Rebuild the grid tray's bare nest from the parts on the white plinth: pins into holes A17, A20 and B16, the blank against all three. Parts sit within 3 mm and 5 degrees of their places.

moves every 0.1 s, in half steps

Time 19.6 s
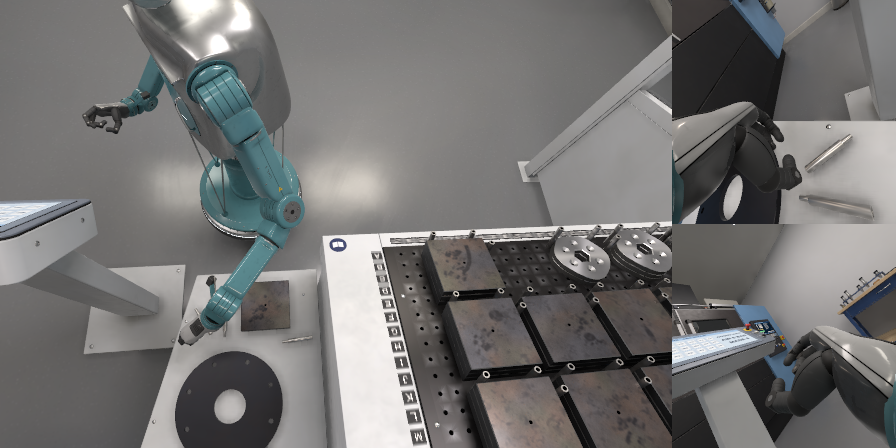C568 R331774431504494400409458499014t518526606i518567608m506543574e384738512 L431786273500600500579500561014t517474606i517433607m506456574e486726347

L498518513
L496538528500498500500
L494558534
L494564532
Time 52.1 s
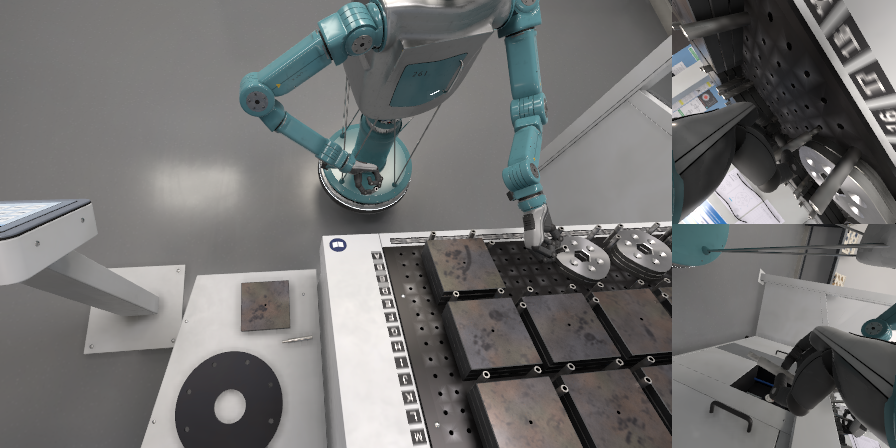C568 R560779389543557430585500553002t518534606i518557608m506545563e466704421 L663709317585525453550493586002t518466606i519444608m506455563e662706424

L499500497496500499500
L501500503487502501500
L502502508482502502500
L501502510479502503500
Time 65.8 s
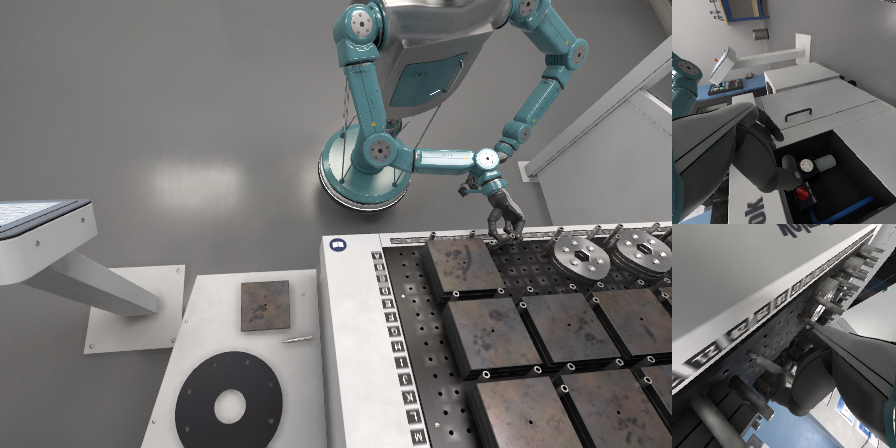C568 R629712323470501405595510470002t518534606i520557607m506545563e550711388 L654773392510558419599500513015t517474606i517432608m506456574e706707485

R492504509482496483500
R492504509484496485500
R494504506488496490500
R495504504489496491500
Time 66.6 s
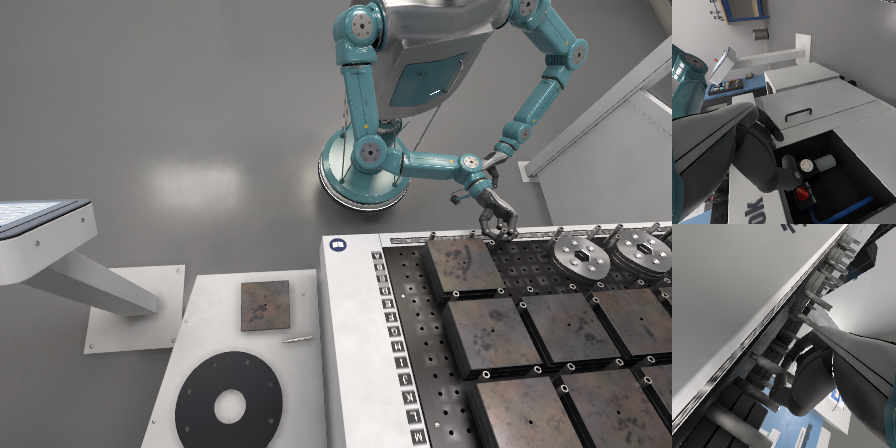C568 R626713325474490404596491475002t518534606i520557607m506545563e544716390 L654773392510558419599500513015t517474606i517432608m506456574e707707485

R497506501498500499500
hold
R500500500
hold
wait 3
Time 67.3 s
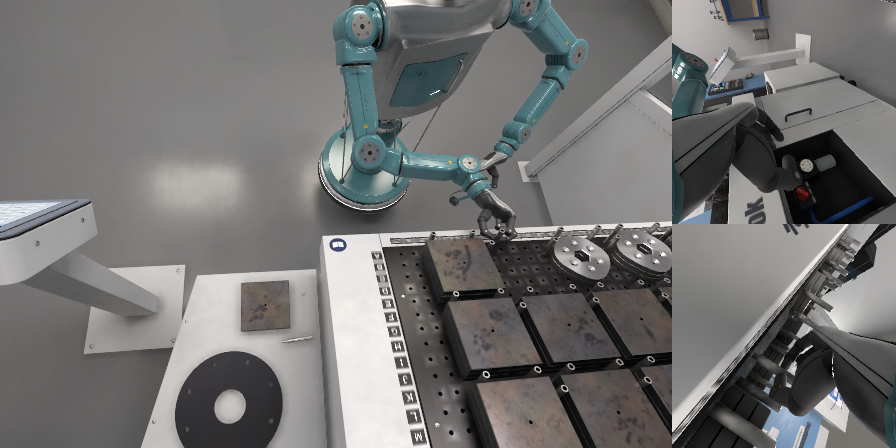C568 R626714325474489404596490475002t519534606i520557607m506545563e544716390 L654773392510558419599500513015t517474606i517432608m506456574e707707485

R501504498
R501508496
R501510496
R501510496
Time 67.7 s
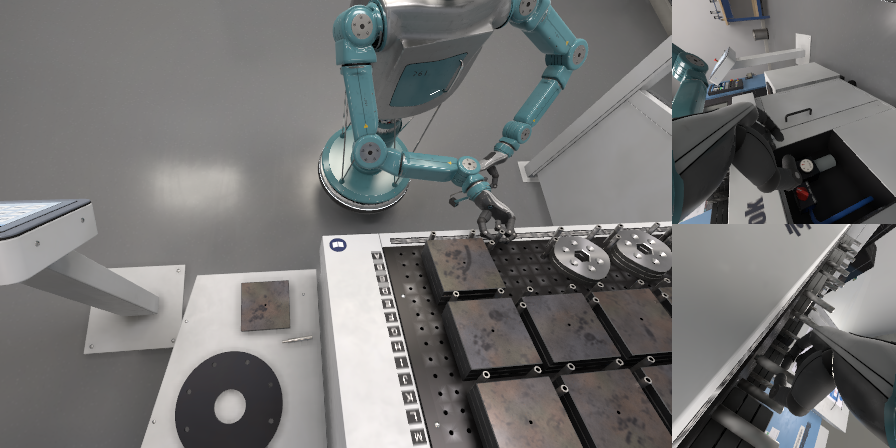C568 R626715325474489404596490475002t518534606i520557607m506545563e544717390 L654773392510558419599500513015t517474606i517432608m506456574e706707485

R499508497
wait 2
Rt500506497i500494497
Rt500502499i500498499
Rt500499500i500501500
R501500498t500498500
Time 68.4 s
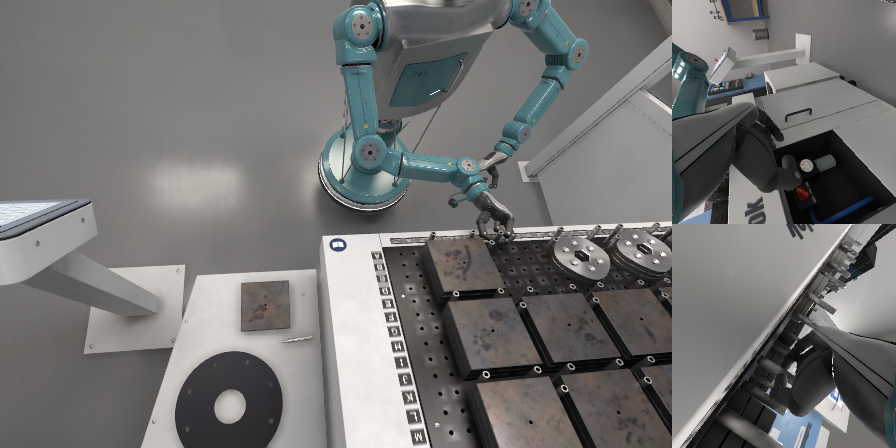C568 R626716325474489404596490475002t518534606i519557607m506545563e544717391 L654773392510558419599500513015t517474606i517432608m506456574e706707485

Rt500497500i500502500
Rt500497500i500503500
Rt500494501i500507500m500500502
Rt499492501i499509500m500499506
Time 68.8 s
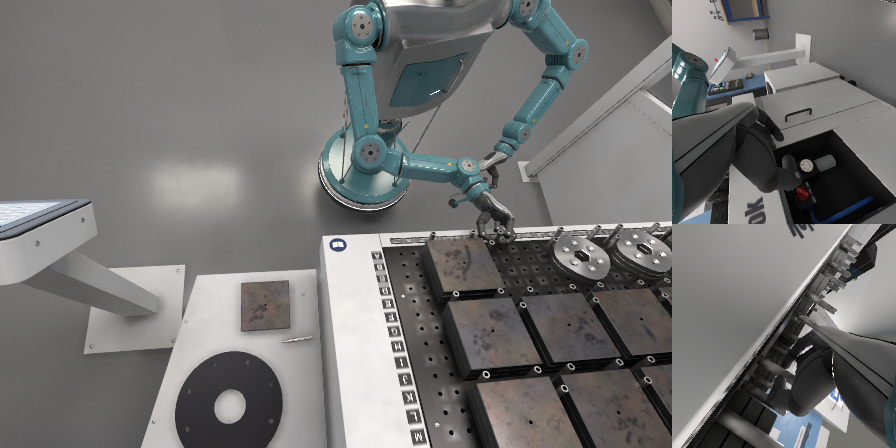C568 R626716325474489404596490475009t518529606i519561607m506545563e545717391 L654773392510558419599500513015t517474606i517432608m506456574e706707485

Ri498507500
Rt499499499m500500506
Rm500500506
hold
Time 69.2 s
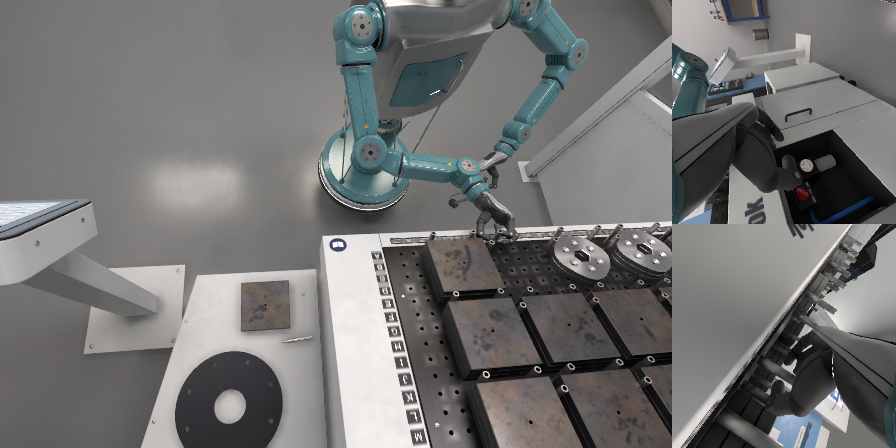C568 R626716325474489404596490475016t517525606i517568607m506544571e545717391 L654773392510558419599500513015t517474606i517432608m506456574e706707485

Rt500501500m500500503
hold
R499498502
R500480507
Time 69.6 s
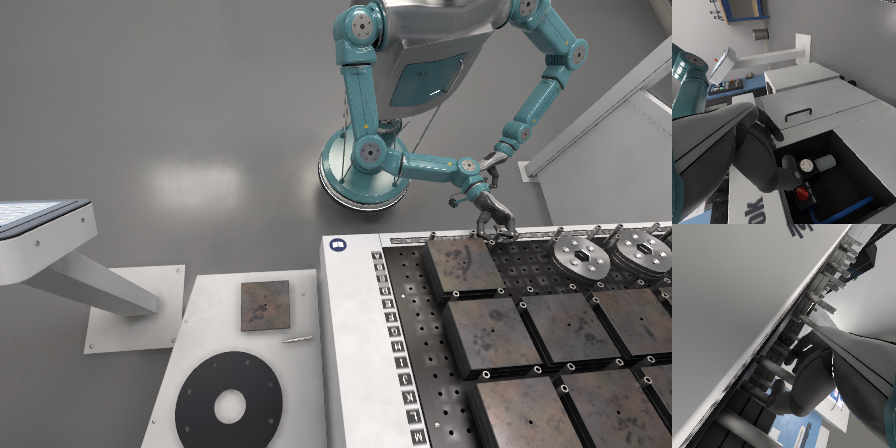C568 R626716325474489404596490475016t517525606i517568607m506544574e544717390 L654773392510558419599500513015t517474606i517432608m506456574e706707485

R498460513e493490488
R497446519
R497446527
R496456550
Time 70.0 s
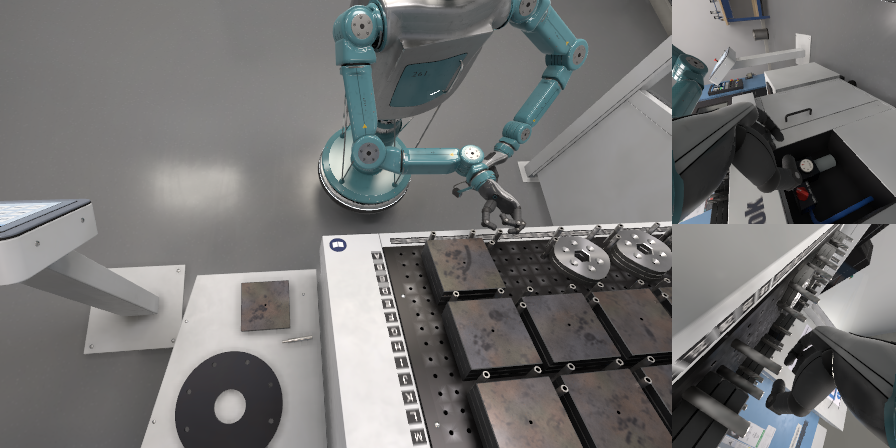C568 R626705330474489404596490475015t517526606i517568607m506544574e543715389 L654773392510558419599500513015t517474606i517432608m506456574e707707485

R491476573502498501500
R477516578509490501500e463524512
R465552568517482504500e436526510
R455576550522476507500e414522511
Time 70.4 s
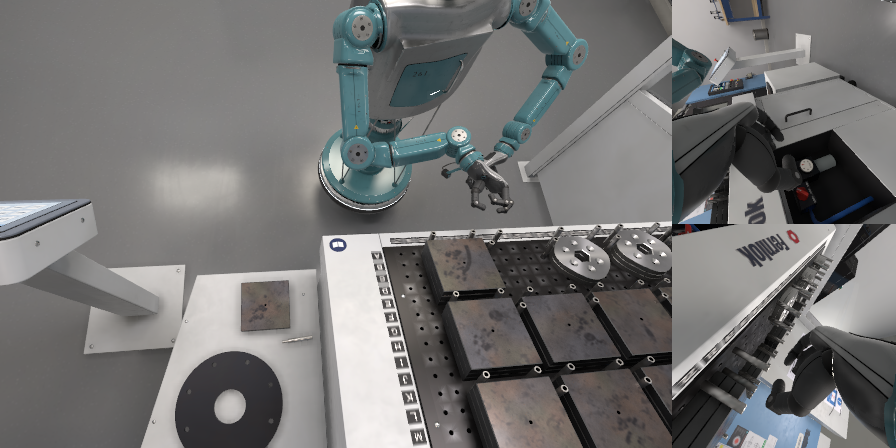C568 R621710345484497401599494484015t517526606i517568607m506544574e536719391 L654773392510558419599500513015t517474606i517432608m506456574e707707485

R451582538523472508500e405514510
R450586529524472506500e401504509
R449586524526472508500
R447586523526472508500
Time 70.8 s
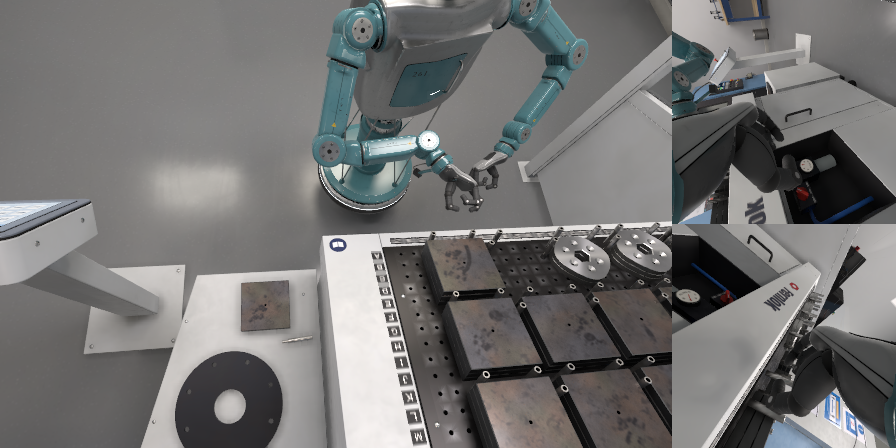C568 R611728350503514401600501504015t517526606i517568607m506544574e516720392 L654773392510558419599500513015t517474606i517432608m506456574e707707485

R447584523526472508500
R445586521526472508500
R444584520526472508500
R440584523526472508500e426466514
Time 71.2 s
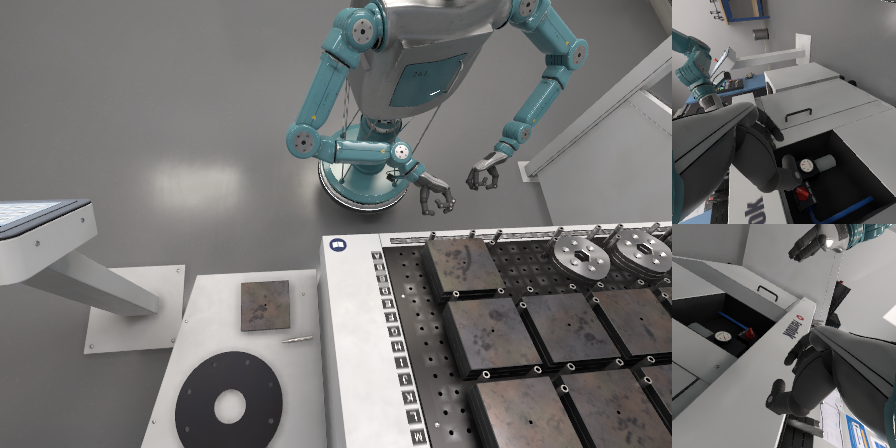C568 R600747355522532408597503524015t517526606i517568607m506544574e498716396 L654773392510558419599500513015t517474606i517432608m506456574e707707485

R437584523524474506500e432464515
R431584524524474506500
R430580523524474506500
R430572523523476505500
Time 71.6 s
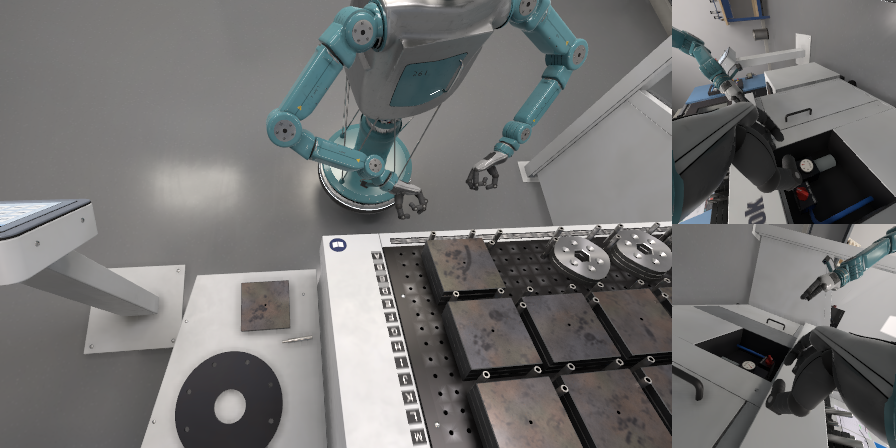C568 R587764361536549420591502542015t517526606i517568607m506544574e485709400 L654773392510558419599500513015t517474606i517432608m506456574e706707485

R434562521520478506500
R446548517516482505500
R462534511509488504500
R480518506
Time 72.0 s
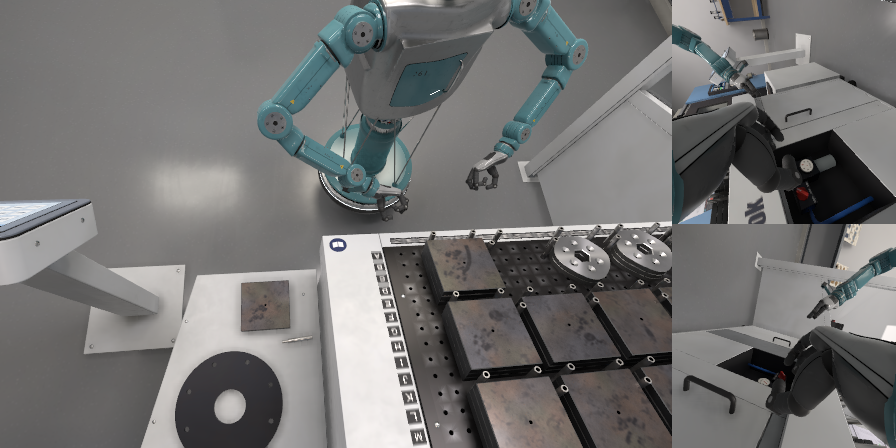C568 R577774365543557430585500552015t517526606i517568607m506544574e479707404 L654773392510558419599500513015t517474606i517432608m506456574e706707485

R492506502502498501500
hold
hold
hold
B500497498
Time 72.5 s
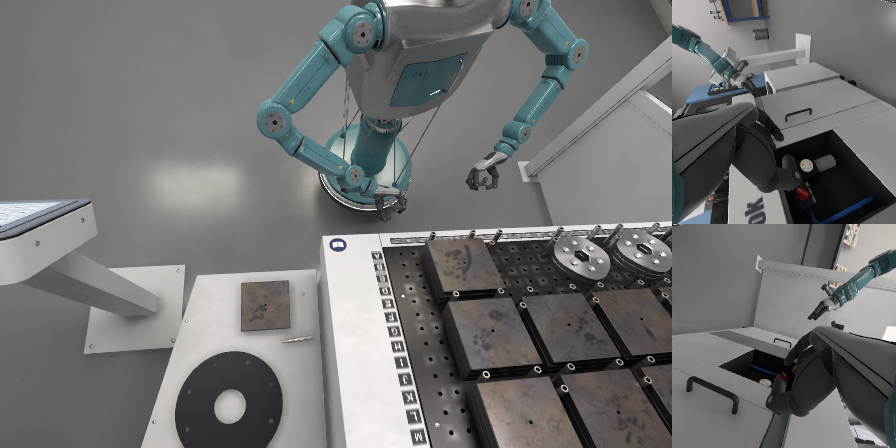C568 R577774365543557430585500552015t517526606i517568607m506544574e478707404 L654773392510558419599500513015t517474606i517432608m506456574e706707485

B500491493
B501483486
B501474477
B501465470
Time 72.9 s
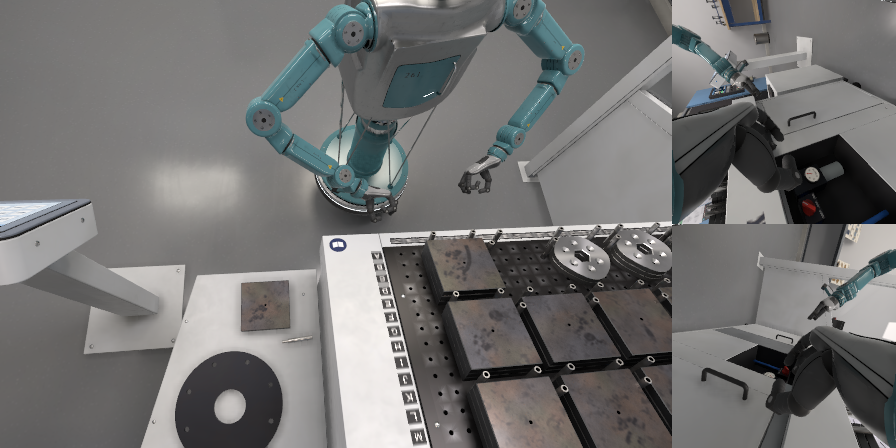C568 R568774363541557429587500550015t517526606i517568607m506544574e469707406 L647773388508557419599501510015t517474606i517432608m506456574e700707477

B501457463
B501451458
B501445452
B500440448
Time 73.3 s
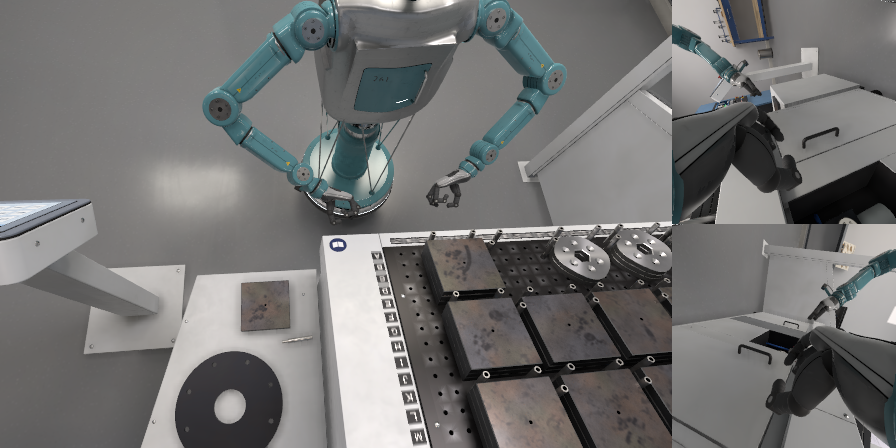C568 R530774358530557424593500537015t517526606i517568607m506544574e440707413 L612773372497558418600501496015t517474606i517432608m506456574e678707455

B500435444
B500433442
B500431440
B500431440
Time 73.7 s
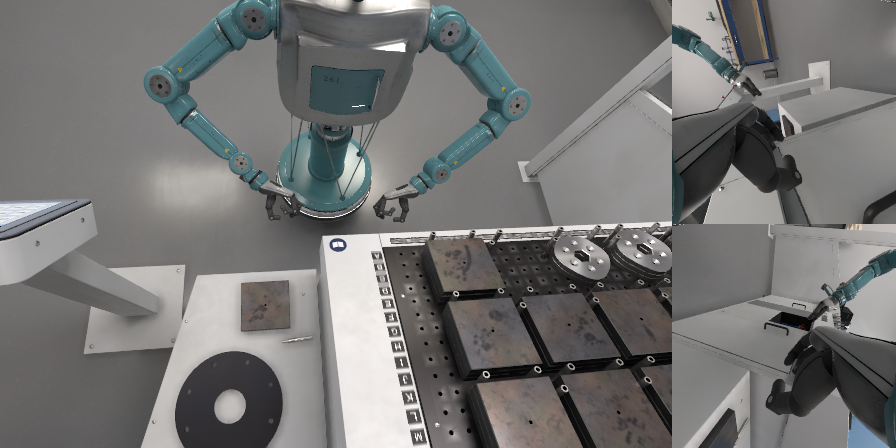C568 R487774358519557420597500523015t517526606i517568607m506544574e401707429 L570773360484558420598500481015t517474606i517432608m506456574e643707429

B500431441
B500433443
B500437445
B500441448
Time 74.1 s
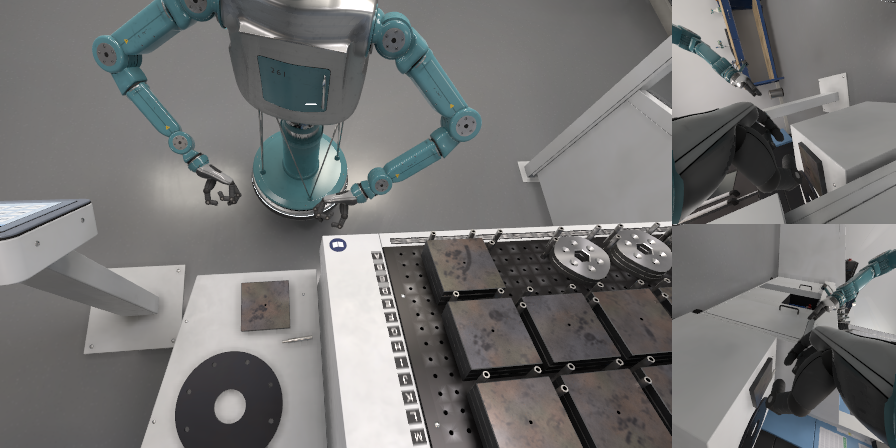C568 R432774369502557418600500503015t517526606i517568607m506544574e366707452 L513773355469558424593500462015t517474606i517432608m506456574e604707409

B500446453
B501453459
B501460465
B501467472
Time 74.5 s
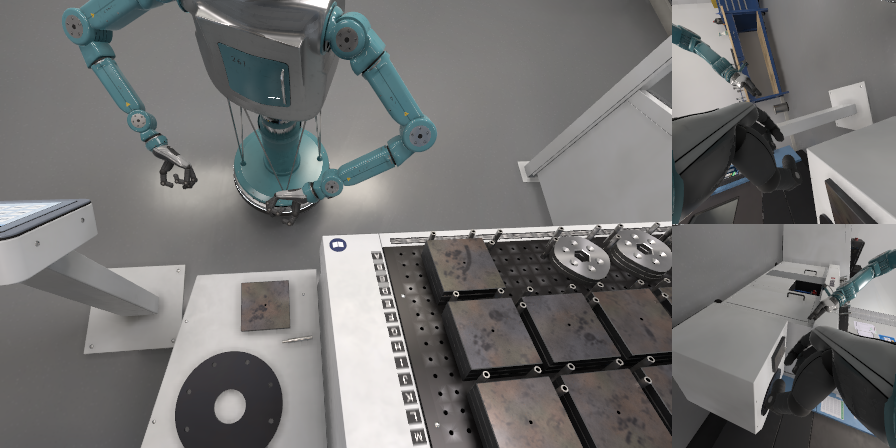C568 R398774382492557418600500490015t517526606i517568607m506544574e343707473 L477773357460558429587500451015t517474606i517432608m506456574e574707400

B501476479
B501485486
B501493494
B506497495
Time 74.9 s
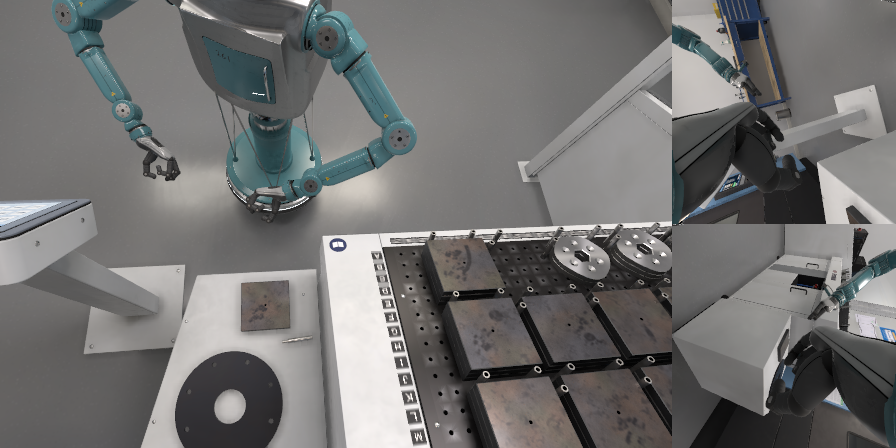C568 R386774388488557419599500486015t517526606i517568607m506544574e336707481 L464773359456558431585500447015t517474606i517432608m506456574e563707397

B516497487
B529493476
B541489467
B550486459
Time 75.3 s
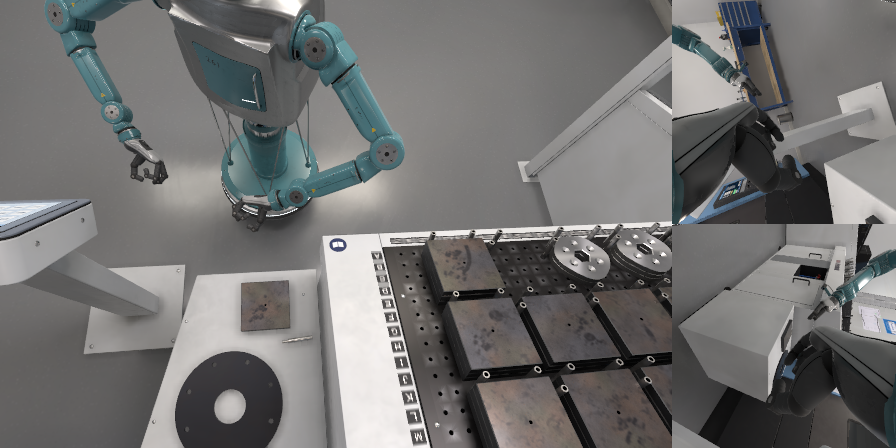C568 R377774384484557419598500481015t517526606i517568607m506544574e330707479 L453773352453557433582500443015t517474606i517432608m506456574e551707381

B556485454
B560483450
B561483449
B559483451
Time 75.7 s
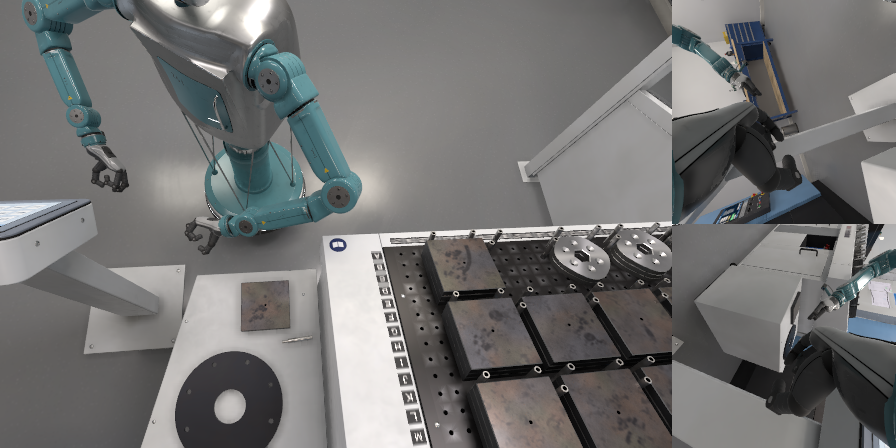C568 R349774377473557423594500467015t517526606i517568607m506544574e315707478 L420773334444557441573500432015t517474606i517432608m506456574e519707349

B554485455
B547487461
B539490468
B528493477
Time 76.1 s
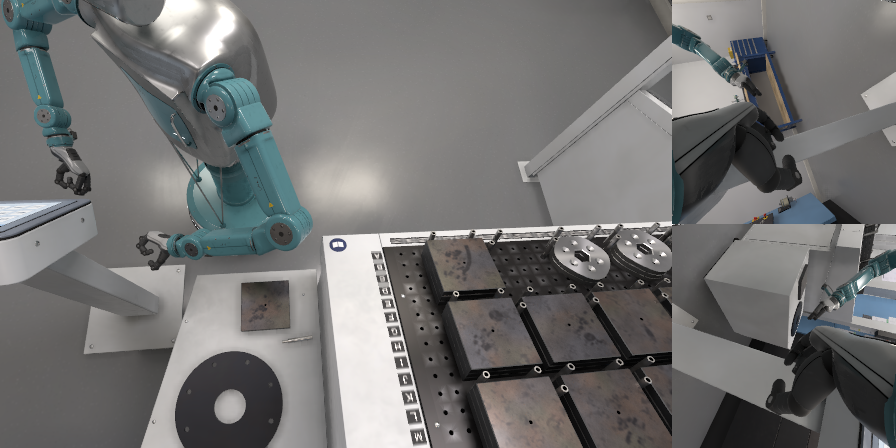C568 R320774374462557427589500454015t517526606i517568607m506544574e303707479 L384773322436558449563500422015t517474606i517432608m506456574e490707325

B515496487
hold
hold
hold
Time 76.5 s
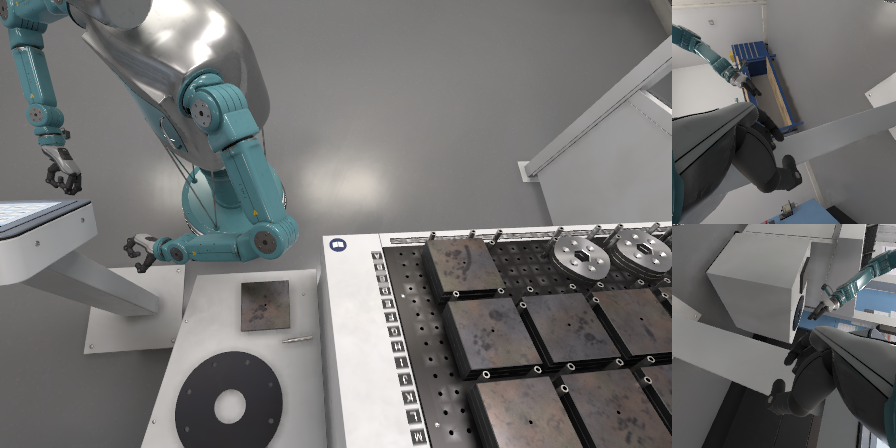C568 R315774374461557428588500452015t517526606i517568607m506544574e301707479 L378773321435558451561500421015t517474606i517432608m506456574e484707321

hold
hold
hold
L503500488498494503500
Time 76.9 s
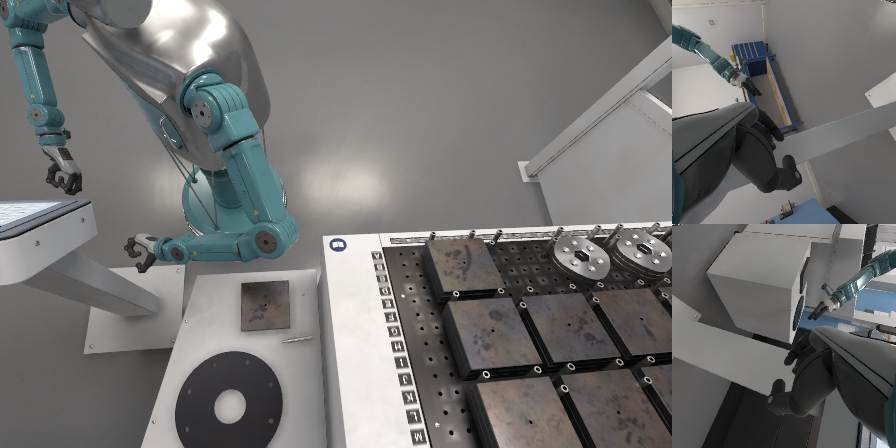C568 R315774374460557428588500452015t517526606i517568607m506544574e301707479 L378773321435558450561500421015t517474606i517432608m506456574e484707322

L506502473495488508500i500501500
L510504459491480513500
L514502449488476518500
L522504440488472518500
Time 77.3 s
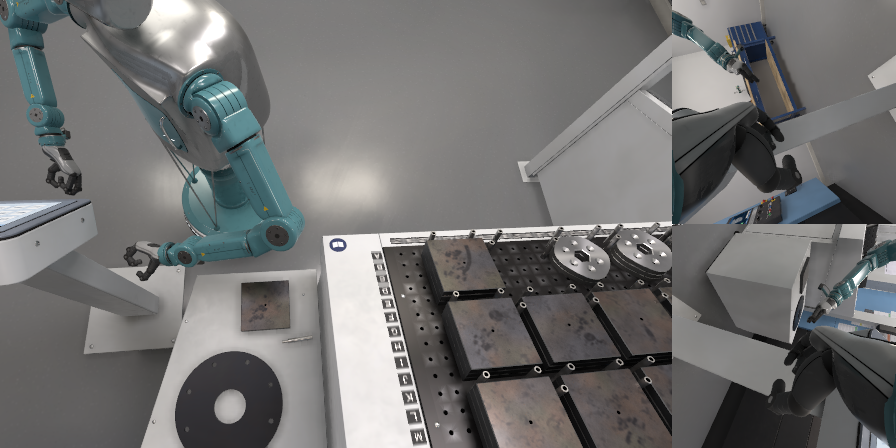C568 R315774374461557428588500452015t517526606i517568607m506544574e301707479 L380773314437551442568502427015t517474606i517432608m506456574e489714331

L527504437488468518500
L530504436488466518500
L534506437491466518500
L542506436492464519500
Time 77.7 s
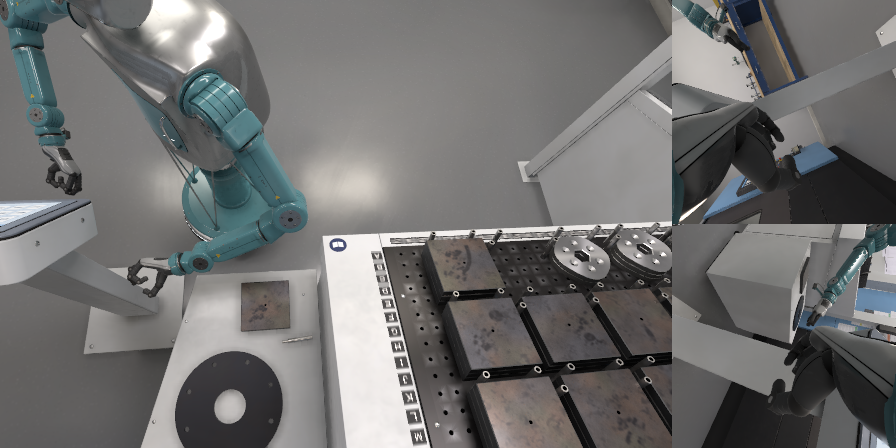C568 R315774374461557428588500452015t517526606i517568607m506544574e301707479 L387774299447537424584507446015t517474606i517433608m506456574e491725347

L543504438493464517500
L547504440495464516500
L550504442495464516500
L555504445496464517500
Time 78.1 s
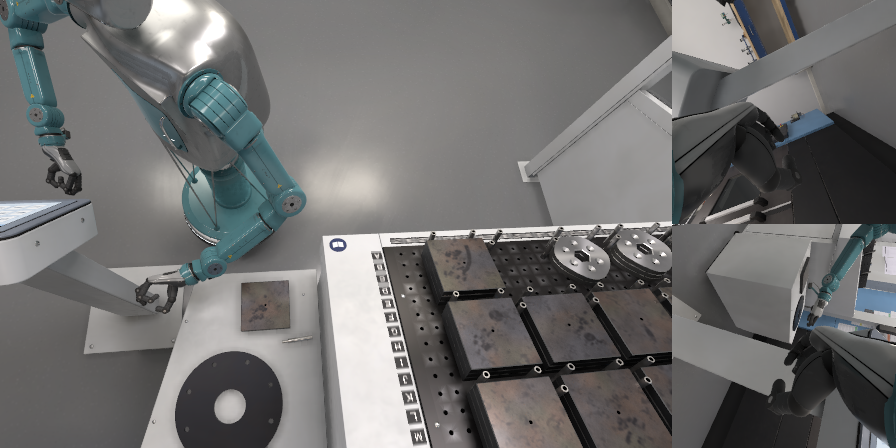C568 R315774374461557428588500452015t517526606i517568607m506544574e301707479 L397774285464529411593516468015t517474606i517433608m506456574e487733361

L557504446499464516500
L561502447502464516500
L565504449502464516500
L567504453502464516500
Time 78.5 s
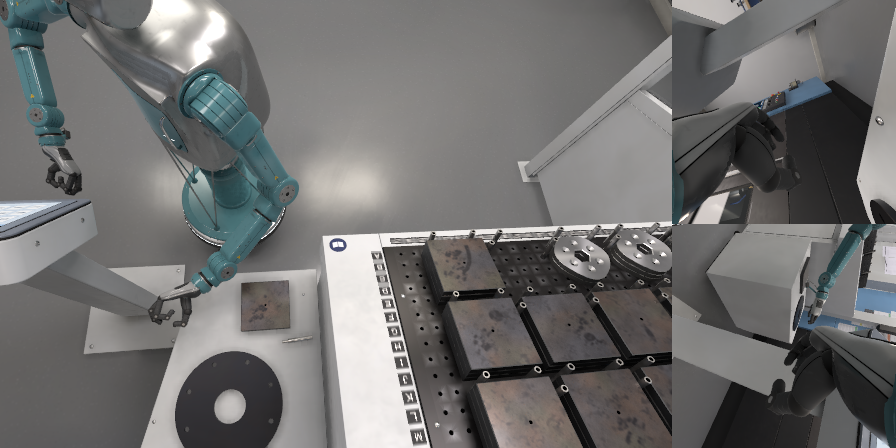C568 R315774374460557428588500452015t517526606i517568607m506544574e301707479 L411775274484526405596527492015t517474606i517433608m506456574e481738370

L569504457505464515500
L571502461507464514500
L573502462507464514500
L574502464507464514500
